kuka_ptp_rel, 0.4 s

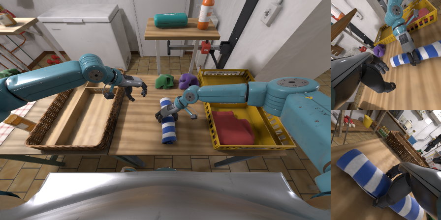R joints 78 25 -107 87 99 -34 -42, 419 -13 23, 0 0 -100, -6 100 0, 76, tips 15 2 125, 21 91 125, 4 94 125. L joints 76 50 -81 111 73 -52 6, 474 133 163, 0 0 -100, -57 82 0, 40, tips 15 -19 124, 21 -75 125, 4 -74 126. Torso joints 338. Base. Head 0 57. Camera 127 0 580, 54 0 -84, 0 -100 0

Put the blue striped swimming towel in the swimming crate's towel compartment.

R: GRIP(61.2)
R: SET_thumb({thumb_x 0.0, thumb_y 4.5, thumb_z 0.0})
R: SET_index({index_x -0.1, index_y -7.3, index_z 0.0})
R: SET_middle({middle_x 0.1, middle_y -6.3, middle_z 0.0})
L: GRIP(40.4)
